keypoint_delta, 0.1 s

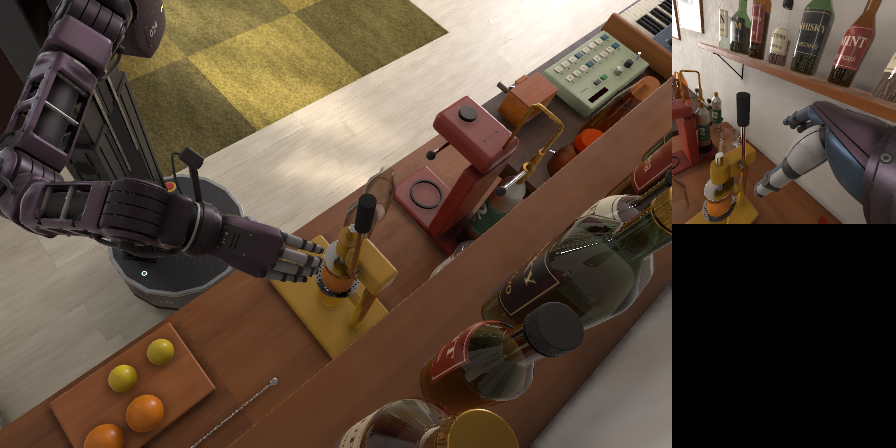R 4 595 284, 47 82 34, 84 -29 -45, 81, tips 13 -11 103, 18 86 105, 3 90 105, -10 90 102, -23 87 86. Camera 1127, 11 88 47, 99 -12 0

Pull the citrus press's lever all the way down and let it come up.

done
